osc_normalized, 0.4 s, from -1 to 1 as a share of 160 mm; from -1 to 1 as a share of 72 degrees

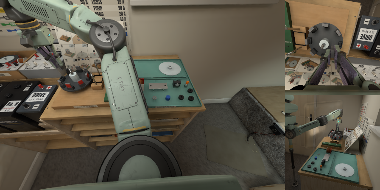R 685 387 179, -1 -1 -100, -12 99 0, 9. Base. Head -3 52. Camera 231 -4 468, 62 -4 -78, -6 -100 0

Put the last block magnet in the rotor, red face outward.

[-0.016, 0.193, -0.208, -0.001, 0.001, -0.076, 1.00, 0.000, 0.000, 0.000, 0.000, 0.000]
